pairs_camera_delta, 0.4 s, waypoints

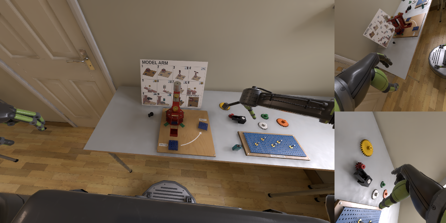R 466 -15 619, 63 59 51, 21 -76 62, 69, tips 15 -11 123, 15 103 125, 6 43 75, -10 40 66, -21 39 59. L -448 70 350, 0 64 77, -71 54 -45, 61, tips 15 -9 125, 24 -85 125, 7 -84 125, -10 -40 66, -22 -40 59. Base. Head 5 50. Camera 1396, 0 -64 -77

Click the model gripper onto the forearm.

R: position x=+0 y=+33 z=+40 grip=-29 thumb thumb_x=+0 thumb_y=+20 thumb_z=+1 index index_x=+0 index_y=-17 index_z=+1 middle middle_x=+0 middle_y=+0 middle_z=+0 ring ring_x=+0 ring_y=+0 ring_z=+0 little little_x=+0 little_y=+0 little_z=-1 | L: position x=+0 y=+0 z=+0 thumb thumb_x=+0 thumb_y=+0 thumb_z=+0 ring ring_x=+0 ring_y=+0 ring_z=-1 little little_x=+0 little_y=+0 little_z=-1 | base forward=+0 left=+0 turn_left=+0.0 | head pan=-0.1 tilt=+0.0
